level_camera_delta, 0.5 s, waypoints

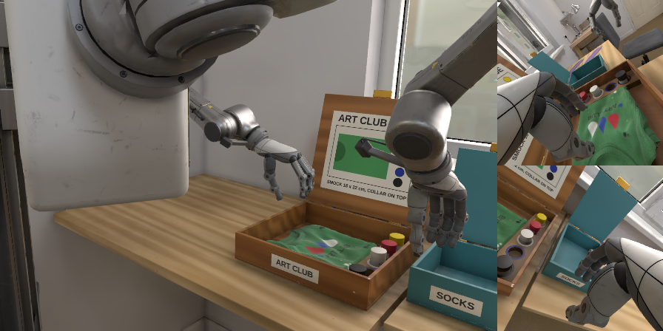R 306 293 665, 0 100 0, 75 0 66, 49, tips 13 18 134, 25 84 135, 7 83 135, -11 84 131. L 111 323 1006, 26 96 -13, -85 29 44, 51, tips 13 -17 134, 25 -84 135, 7 -84 136, -11 -85 132. Base. Camera 471, 1 25 97, 100 -2 0

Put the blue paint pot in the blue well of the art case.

R501500500500500500501t500500500i500500500m500500500r500500500 L468516687498484501500m500500500r500501500 B500500500
